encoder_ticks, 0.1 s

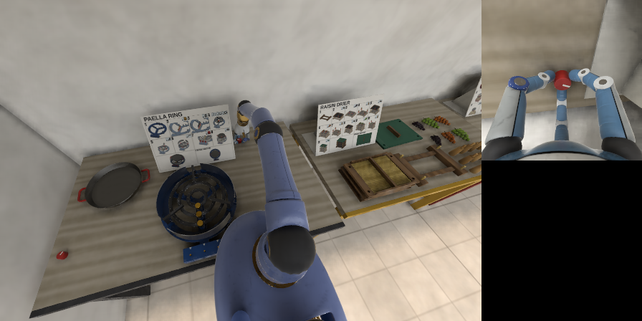R joints 13 80 21 39 -17 58 -58, 723 -45 18, 10 9 -99, 55 83 13, 27, tips 0 -21 147, 19 11 147, -19 11 148. Torso joints 594. Base. Camera 11 132 809, 57 -15 -81, -25 -97 0
2195,2956,2287,2493,1853,2705,1392,27,0,-21,147,19,11,147,-19,11,148,594,0,0,2048

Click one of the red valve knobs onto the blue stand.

2195,2956,2287,2493,1853,2705,1391,10,0,-12,143,8,5,141,-6,3,141,594,0,0,2048
